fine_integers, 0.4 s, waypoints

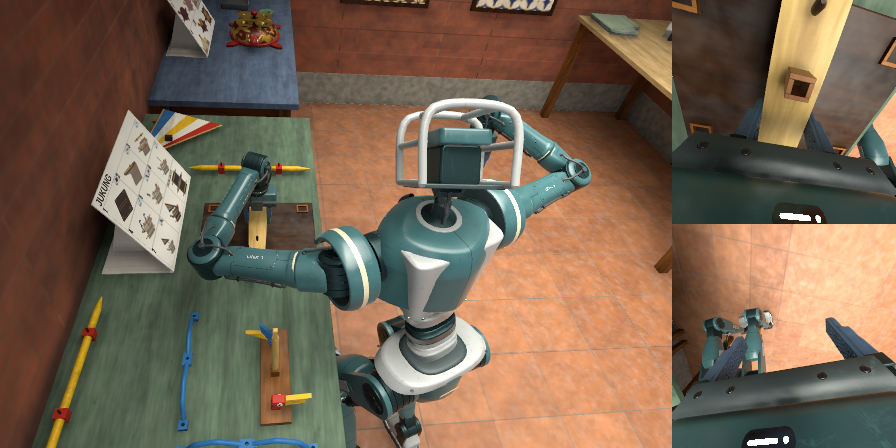R 295 -380 211, 0 0 -100, 0 -100 0, 110. L 475 245 70, 1 -1 -100, -40 -92 1, 51. Base. Camera -467 605 1062, 59 -40 -70, -48 -87 9
29494,-37969,21144,-31414,0,2,11000,47456,24507,7045,30677,-6342,135,5111,0,0,0

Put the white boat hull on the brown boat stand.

29475,-37971,21150,-31412,-3,-6,11000,47420,24453,6793,30681,-6329,143,4121,-8,-10,3
